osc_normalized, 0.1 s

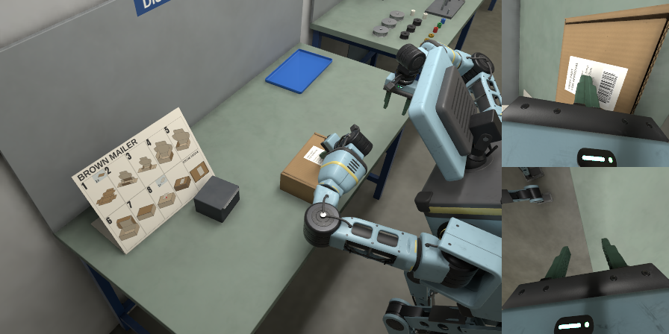R 437 -299 192, 1 0 -100, 100 0 1, 59. L 572 -21 100, 60 -26 -75, -78 0 -63, 0. Base. Camera 179 958 1102, 41 -56 -72, -82 -58 -2

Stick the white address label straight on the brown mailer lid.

[0.000, 0.000, 0.000, 0.000, 0.000, 0.000, -0.07, 0.087, 0.001, -0.001, 0.000, 0.000, 0.000, 1.00, 0.000, 0.000, 0.000]
